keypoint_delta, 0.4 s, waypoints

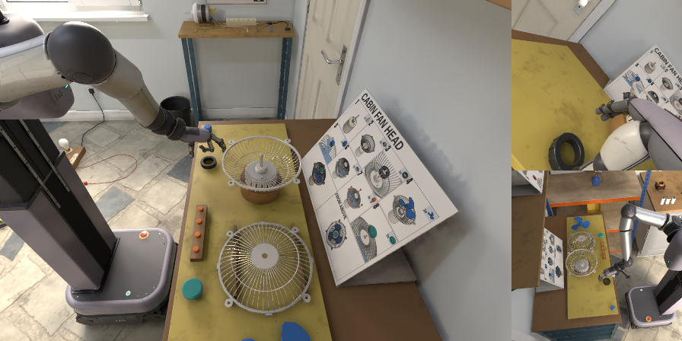R -144 564 666, 19 98 8, 97 -20 13, 81, tips 13 -11 103, 20 89 104, 5 89 105, -8 34 57. Base. Camera 630, 1 69 72, 100 -1 0

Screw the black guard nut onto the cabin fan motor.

R508506503495494496471512493t500510501i500491501m500488500r500500499 B500500500
